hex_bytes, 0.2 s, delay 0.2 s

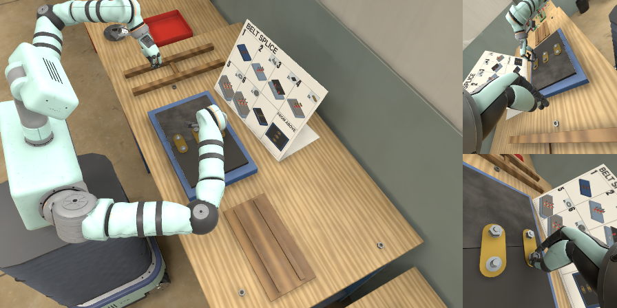R -38 975 742, 0 100 -1, 33 1 94, 4, tips 13 29 104, 13 53 105, 5 37 54. L -276 884 966, -1 100 0, -78 -1 63, 0, tips 11 -47 100, 16 -33 102, 4 -37 103. Base. Camera 1887, 0 83 55, 100 0 0

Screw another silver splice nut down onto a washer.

8008008007FE803D05FFF800800800800800800800800800800800800800800800FFF800800800800800800800800800800800800
